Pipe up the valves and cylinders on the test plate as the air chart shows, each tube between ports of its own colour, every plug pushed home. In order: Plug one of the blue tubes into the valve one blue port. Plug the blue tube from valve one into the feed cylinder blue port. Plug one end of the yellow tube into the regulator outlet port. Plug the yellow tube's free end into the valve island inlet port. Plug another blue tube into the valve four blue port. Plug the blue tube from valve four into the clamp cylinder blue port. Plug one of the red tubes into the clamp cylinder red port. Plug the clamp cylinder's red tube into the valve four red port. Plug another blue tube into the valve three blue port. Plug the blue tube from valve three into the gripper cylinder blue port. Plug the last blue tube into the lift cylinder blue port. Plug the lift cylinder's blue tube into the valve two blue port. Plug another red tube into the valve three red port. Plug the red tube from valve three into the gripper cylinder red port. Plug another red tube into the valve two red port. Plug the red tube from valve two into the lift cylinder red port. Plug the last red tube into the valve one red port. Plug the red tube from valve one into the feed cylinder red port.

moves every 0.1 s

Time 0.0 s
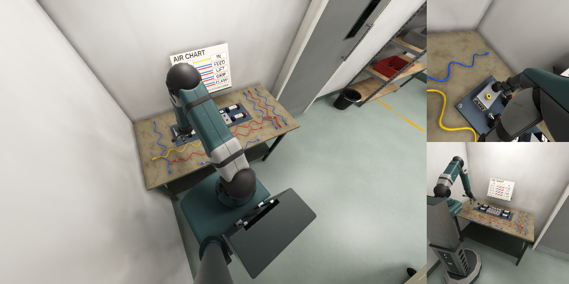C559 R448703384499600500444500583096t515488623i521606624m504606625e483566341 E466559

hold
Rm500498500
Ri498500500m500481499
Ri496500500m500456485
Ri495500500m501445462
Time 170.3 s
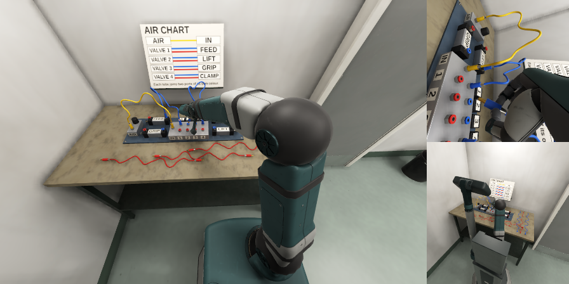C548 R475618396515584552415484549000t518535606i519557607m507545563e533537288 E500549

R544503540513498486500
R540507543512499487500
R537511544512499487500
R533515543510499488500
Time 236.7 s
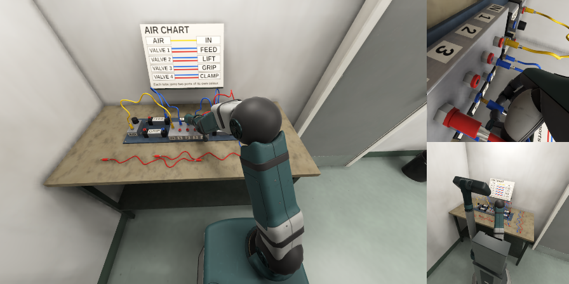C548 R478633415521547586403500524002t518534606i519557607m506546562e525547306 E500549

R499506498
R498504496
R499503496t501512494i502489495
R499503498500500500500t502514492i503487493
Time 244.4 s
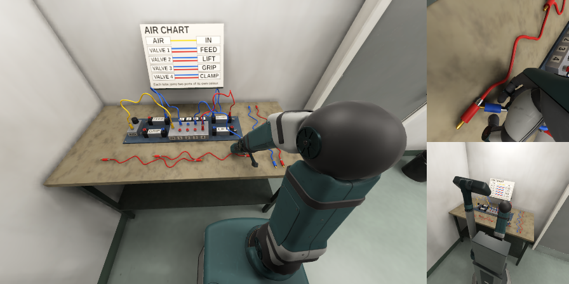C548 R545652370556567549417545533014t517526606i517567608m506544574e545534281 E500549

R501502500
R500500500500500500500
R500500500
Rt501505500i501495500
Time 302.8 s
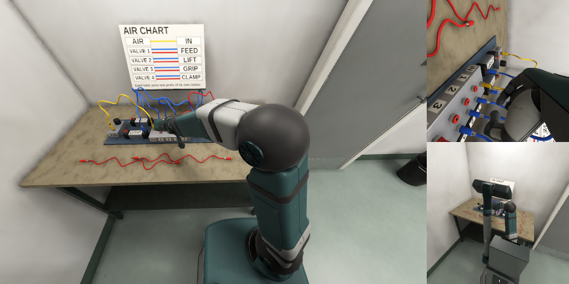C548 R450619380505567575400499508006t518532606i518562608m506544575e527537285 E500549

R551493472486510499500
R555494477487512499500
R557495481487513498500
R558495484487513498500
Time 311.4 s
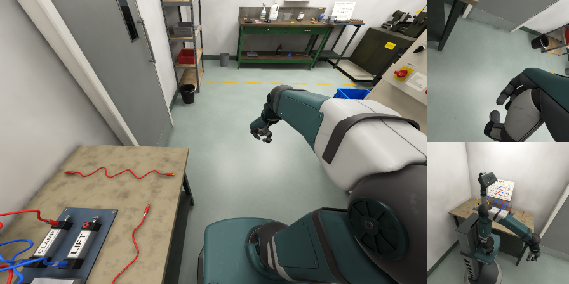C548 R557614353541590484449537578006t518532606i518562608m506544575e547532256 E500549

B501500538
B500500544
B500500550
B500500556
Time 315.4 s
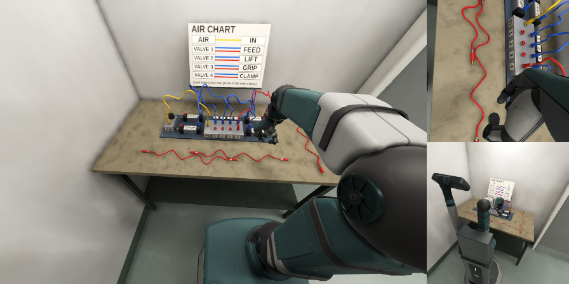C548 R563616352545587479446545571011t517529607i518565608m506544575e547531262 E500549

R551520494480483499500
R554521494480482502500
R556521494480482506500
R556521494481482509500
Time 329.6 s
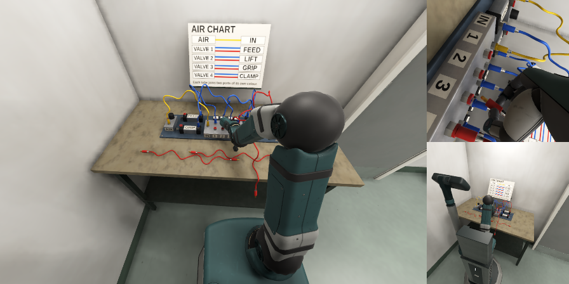C548 R529631405543543579415489552001t521534606i519557607m506545562e541539295 E500549

hold
hold
Ri498488492
R500500499499500499500
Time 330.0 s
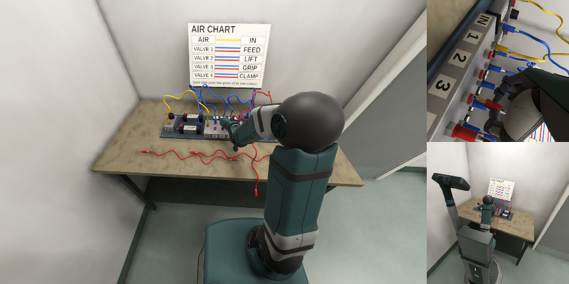C548 R529631405544543579415490552001t520534606i524557608m506545562e541539295 E500549

R501500499497499495500
R502500498496498492500
R503500499495497491500
R502500499496498493500
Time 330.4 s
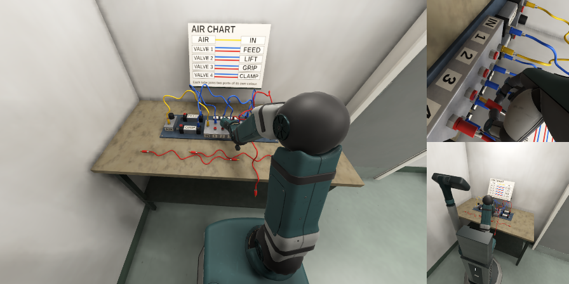C548 R530631404546543578413502550001t520534607i522557608m506545562e542538293 E500549

hold
hold
hold
hold
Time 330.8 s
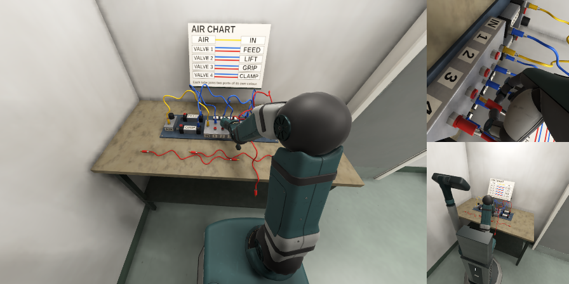C548 R530631404546543578413503550001t520534607i522557608m506545562e542538293 E500549

hold
R500500499
hold
hold
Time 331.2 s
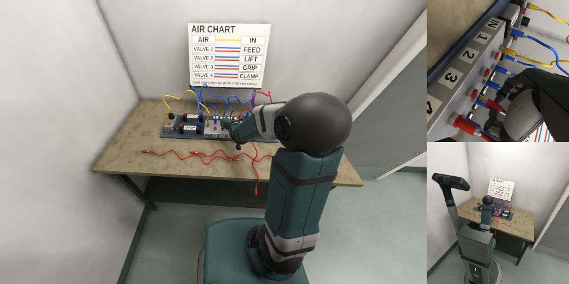C548 R530631404546543578413503550001t520534607i522557608m506545562e542538293 E500549

hold
hold
hold
hold
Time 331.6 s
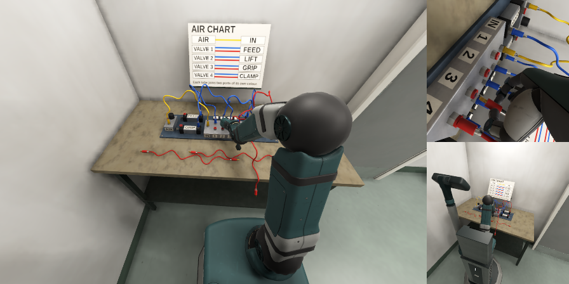C548 R530631404546543578413503550001t520534607i522557608m506545562e542538293 E500549

R499503502
R498506504
R498507504
R499507501
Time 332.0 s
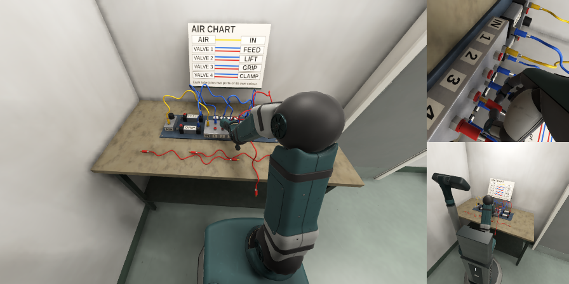C548 R530633405546543578413503549001t520534607i522557608m506545562e542539295 E500549

hold
R500502499
R499502496499500500500
R498503494499499500500
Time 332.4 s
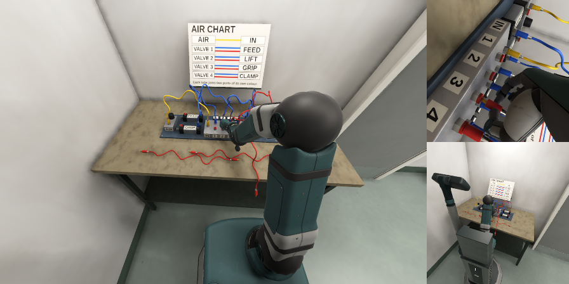C548 R530634404546544578413503549002t520534607i521557608m506545562e541539295 E500549

R499503494t502511495
R500502497t502514494i500485490
Rt503516492i501483487
Rt503518491i502482486
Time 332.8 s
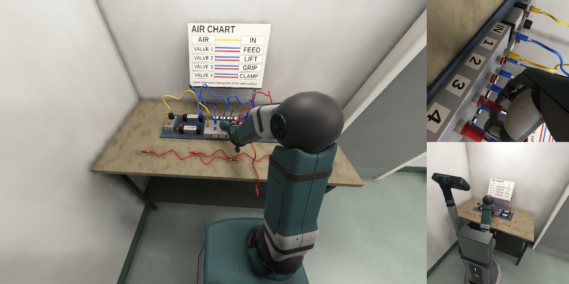C548 R529634403545544578413503549001t520535606i519557608m506545562e541539295 E500549

Rt504520489i504481485
Rt504522487i505480484
hold
hold
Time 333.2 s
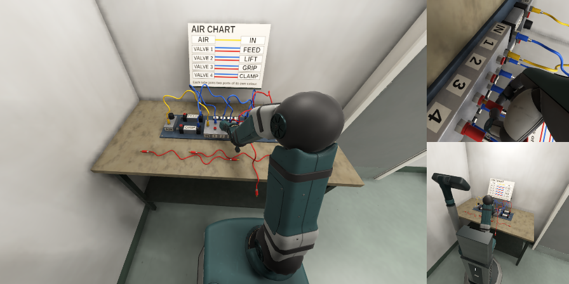C548 R529634403545544578413504549001t520535606i518557608m506545562e541539295 E500549

Rt503521488
hold
hold
R500500500500500500500
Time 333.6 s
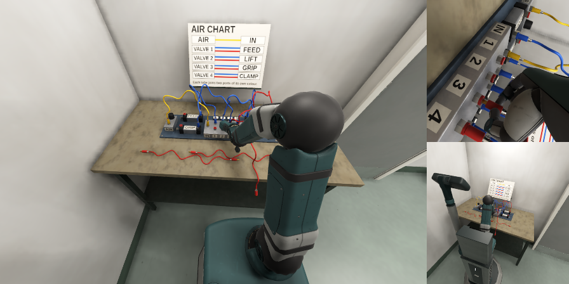C548 R529634403545544578413504549001t520535606i518557608m506545562e541539295 E500549

R500502500
R500506500
R501510500
R501512500
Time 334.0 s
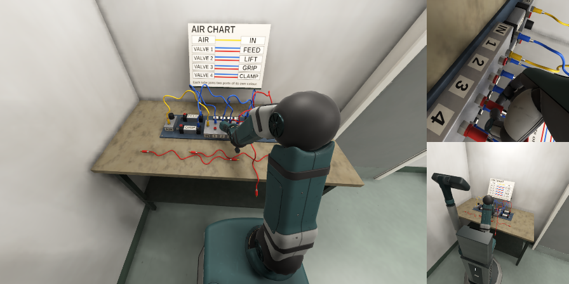C548 R529636404545543578413503549001t519535606i518557608m506545562e541539296 E500549

R501513499
R501512499
R501508499t502522486i504480486
hold
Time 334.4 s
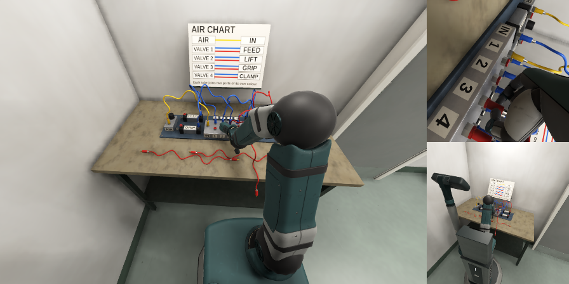C548 R529637403545543578413503549000t517536606i518557608m506545562e541540298 E500549

hold
R500502500
R500498500
R500497501
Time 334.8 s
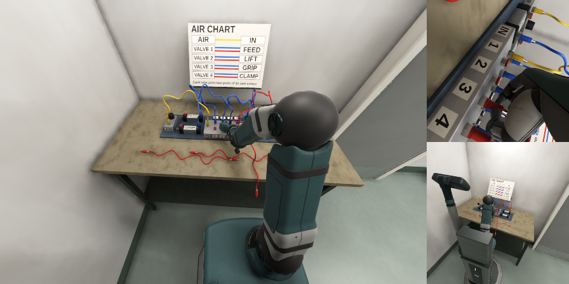C548 R529637403545544578413503549000t517536606i519557608m506545562e541539297 E500549

Rt503521486i504479484
hold
hold
Rt501512494i502488493
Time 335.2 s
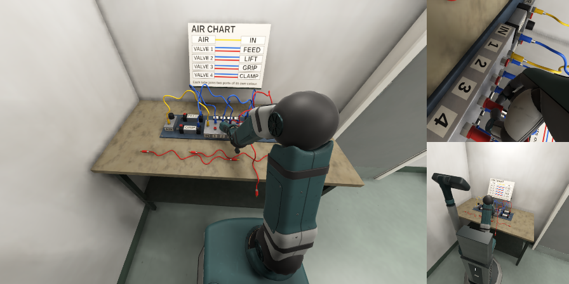C548 R529637403545544578413504549000t518536606i519557608m506545562e541539297 E500549

Rt499500500i500499500
R500499500t500498500i500502500
Rt499496500i499504500
Rt499493500i499508499m500499503
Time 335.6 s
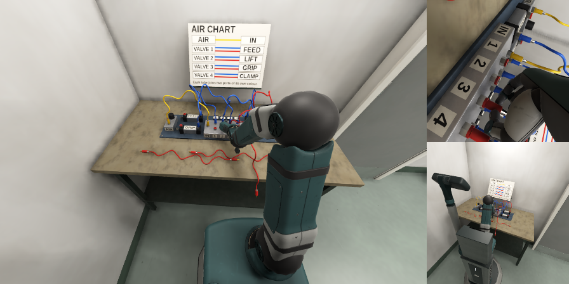C548 R529636403545544578413503549005t518532606i519560609m506545562e541539296 E500549

Rt499493500i499507499m500499506
Rt500496500i499504499
Rt500501500m500500506
Rm500500506
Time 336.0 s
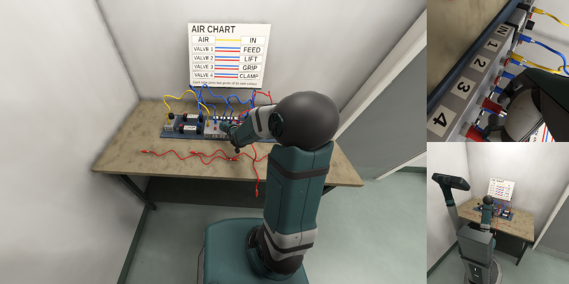C548 R529636403545544578413504549012t517528607i518566607m506544570e541539296 E500549

Ri500499500m500500505
Rm500500503
Rm500500502
hold
hold
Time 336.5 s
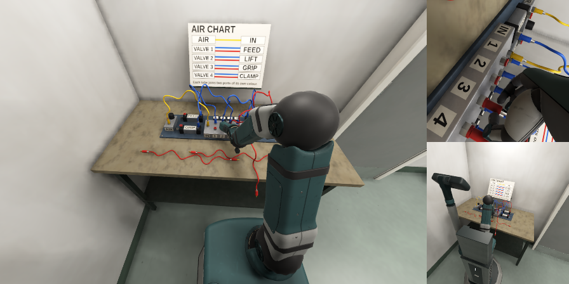C548 R529636403545544578413504549010t517529607i518565608m506544574e541539296 E500549

R496498492500499500500
R491494483500497500500
R487487476500496500500
R486482475500496500500
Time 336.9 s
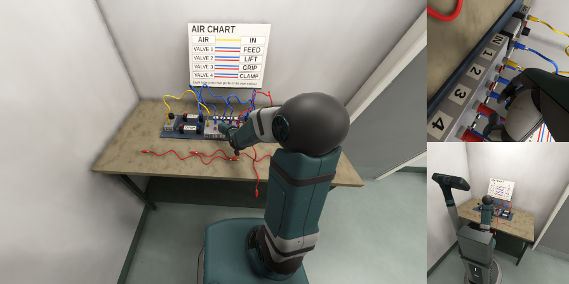C548 R527635399544544579412504547010t517529607i518565608m506544574e541537291 E500549

R488480475499497501500
R493479474497498502500
R507481472491503505500
R522484470484509508500
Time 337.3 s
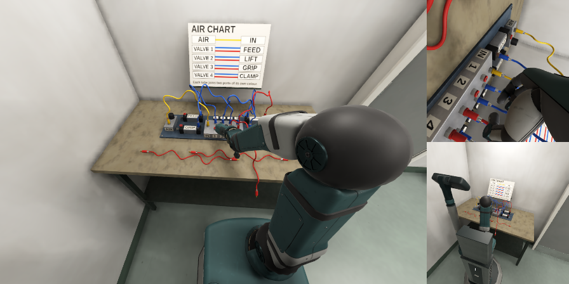C548 R524626386541549577411503545010t517529607i518565608m506544574e544533275 E500549

R535485470479515510500
R541486469477518510500
R545487470476521510500
R546487470476522509500
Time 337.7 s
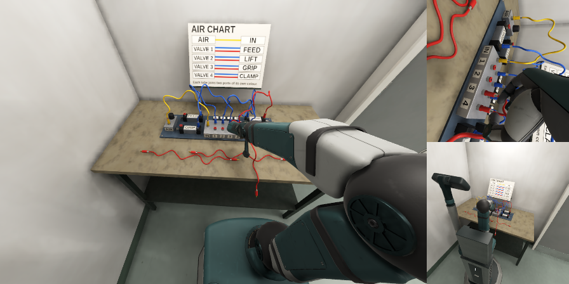C548 R537622374546571553420507560010t517529607i518565608m506544574e548532257 E500549

R547487470476523509500
R547486470476524508500
R547486471476524508500
R546488472478523507500
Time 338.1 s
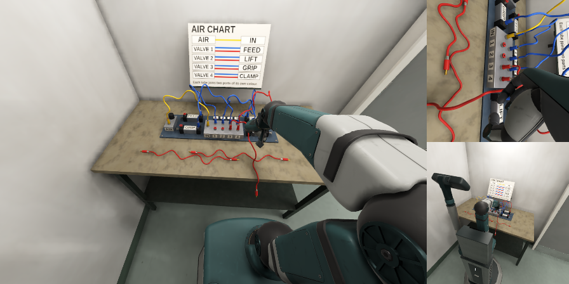C548 R554617360546588512441521578010t517529607i518565608m506544574e547532252 E500549

R539491478482519505500
R529494484487514504500
R518497492492508502500
hold
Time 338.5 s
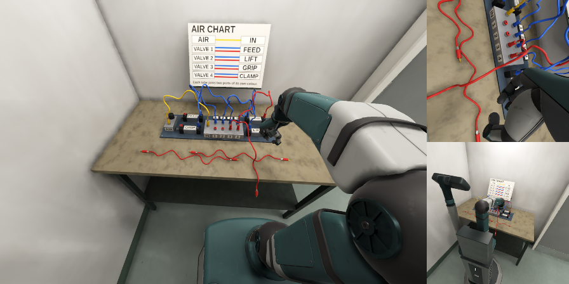C548 R566614351539590480459536584010t517529607i518565608m506544574e546532255 E500549

hold
hold
hold
hold
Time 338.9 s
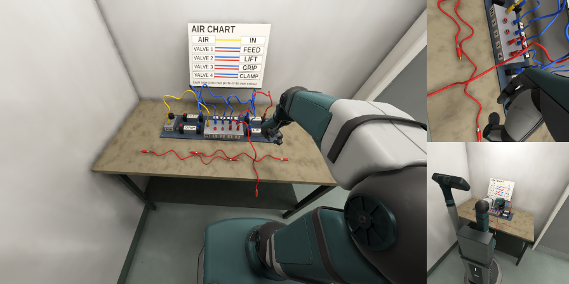C548 R567614351539590479459537584010t517529607i518565608m506544574e546532255 E500549

R501500501
R502500501
hold
hold
hold
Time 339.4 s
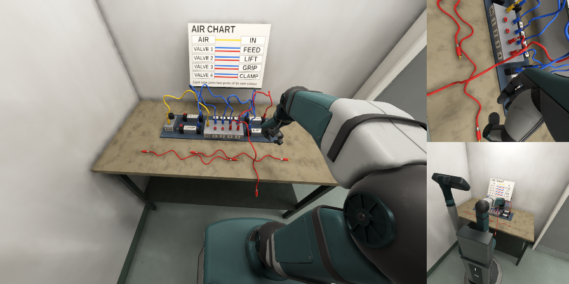C548 R568614351539590479459537584010t517529607i518565608m506544574e546532256 E500549

B500500496
B500500485
B500500475
R501500500 B500500474
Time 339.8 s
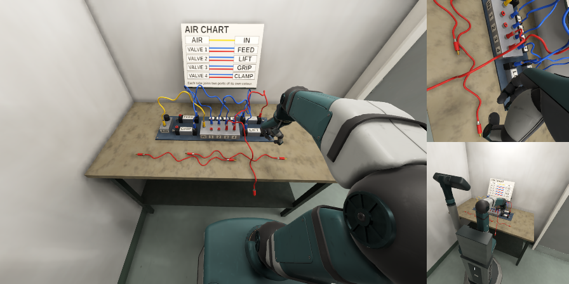C548 R568614351539590479459537584010t517529607i518565608m506544574e546532256 E500549

B499500486
B490500496
B475500501
B459500501
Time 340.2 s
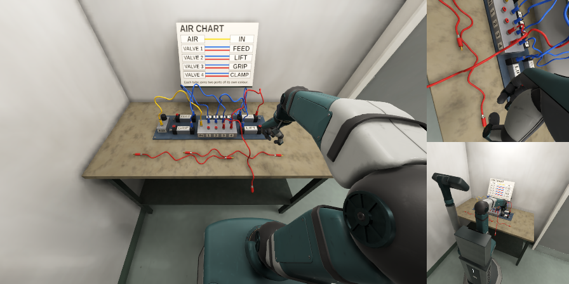C549 R568614351539590479459537583010t517529607i518565608m506544574e546532257 E500549

B448500501
B445500501
B449500501
B458500501
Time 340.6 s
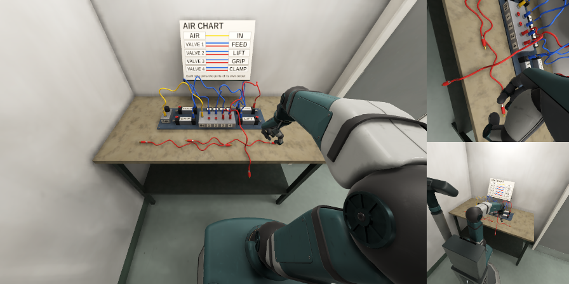C548 R568614351539590479459537584010t517529607i518565608m506544574e546532258 E500549

B473500501
hold
hold
R500501502
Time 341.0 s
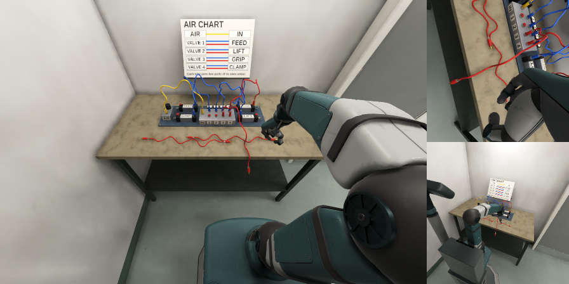C549 R568614351539590479459537584010t517529607i518565608m506544574e546532255 E500549

hold
hold
hold
hold
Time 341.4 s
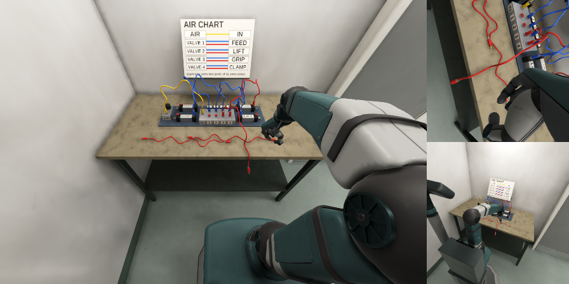C548 R568614351539590479459537584010t517529607i518565608m506544574e546532256 E500549

hold
R496509500500494498500t500498500i500502500
R491520499500488497500
R485533497500482495500
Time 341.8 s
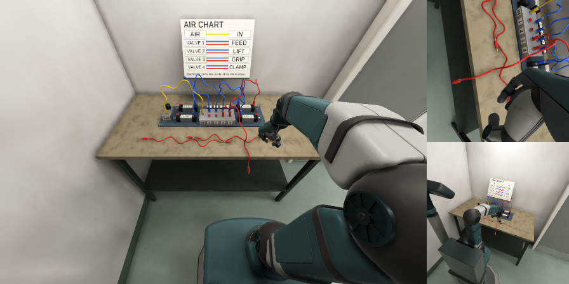C548 R566619351544589484452538579012t517528607i518567608m506544574e546532256 E500549

R482542495501477494500
R480548492501474493500
R478549491501474493500
R476550492501473493500
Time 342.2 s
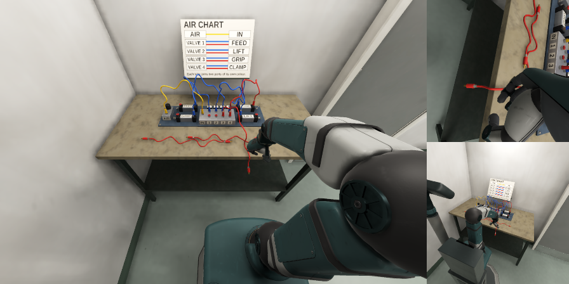C548 R559639348555583503431544558013t517527607i518567608m506544574e547531260 E500549

R475550493501472493500
R475549497501472493500
R476546501501473493500
R480541506500478494500
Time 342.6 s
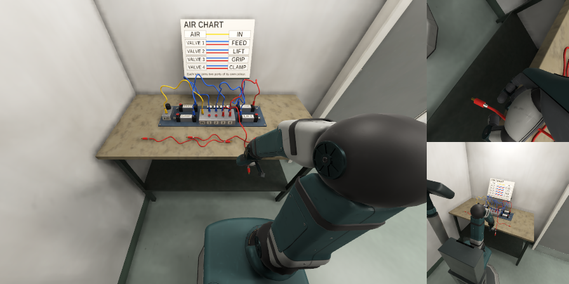C548 R552656348558578523420551532013t517527607i518567608m506544574e547532273 E500549

R486535509500484495500
R495527510500491497500
R501519508
R502510505
